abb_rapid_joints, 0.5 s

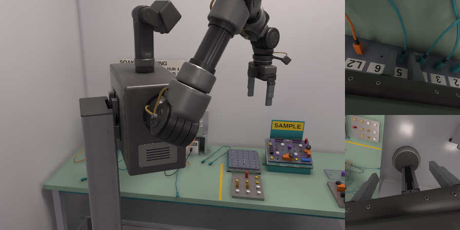R joints 153 -4 -135 101 -28 53 -161, 456 -29 559, 0 0 -100, 0 -100 0, 110. L joints 56 29 123 82 50 -45 -128, 219 752 57, 19 37 -91, -90 44 0, 25. Torso joints 920. Base. Camera -158 -1003 883, 27 90 -33, 96 -29 0
T_ROB_R: MoveAbsJ [152.9,-3.7,-135.0,100.9,-28.1,53.4,-160.6], vmax, fine, tool0;
T_ROB_R: g_MoveTo 110.0;
T_ROB_L: MoveAbsJ [55.6,29.3,123.3,81.8,49.7,-44.8,-128.5], vmax, fine, tool0;
T_ROB_L: g_MoveTo 24.8;
Set_torso [920.1];
Set_base [0.0,0.0,0.0];

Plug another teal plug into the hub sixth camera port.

T_ROB_L: MoveAbsJ [60.9,26.3,118.6,95.3,58.7,-46.4,-134.8], vmax, fine, tool0;
T_ROB_L: g_MoveTo 29.8;
Set_base [0.2,0.0,0.0];
